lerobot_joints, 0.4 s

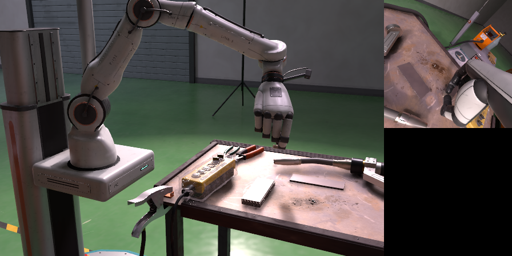R joints -28 26 89 -64 89 83, 635 155 95, -2 0 -100, 37 -93 -1, 0, tips 24 52 154, 27 78 157, 9 64 89, -14 61 79, -31 60 73. Torso joints 405. Camera 898 -951 486, -43 86 -28, 90 44 -1
{"j1.pos": -27.9, "j2.pos": 25.7, "j3.pos": 89.4, "j4.pos": -63.7, "j5.pos": 88.5, "j6.pos": 83.5, "grip.pos": 0, "thumb_x.pos": 24.1, "thumb_y.pos": 52.0, "thumb_z.pos": 154.4, "index_x.pos": 26.6, "index_y.pos": 78.1, "index_z.pos": 157.0, "middle_x.pos": 9.0, "middle_y.pos": 63.6, "middle_z.pos": 88.8, "ring_x.pos": -14.3, "ring_y.pos": 61.2, "ring_z.pos": 79.3, "little_x.pos": -31.3, "little_y.pos": 59.7, "little_z.pos": 72.5, "t1.pos": 405.0}

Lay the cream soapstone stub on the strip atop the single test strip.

{"j1.pos": -24.6, "j2.pos": 40.1, "j3.pos": 70.1, "j4.pos": -64.6, "j5.pos": 90.2, "j6.pos": 77.8, "grip.pos": 0, "thumb_x.pos": 25.1, "thumb_y.pos": 59.1, "thumb_z.pos": 151.3, "index_x.pos": 27.5, "index_y.pos": 72.2, "index_z.pos": 154.0, "middle_x.pos": 9.0, "middle_y.pos": 63.6, "middle_z.pos": 88.7, "ring_x.pos": -14.5, "ring_y.pos": 61.7, "ring_z.pos": 78.9, "little_x.pos": -30.7, "little_y.pos": 59.6, "little_z.pos": 72.6, "t1.pos": 404.9}
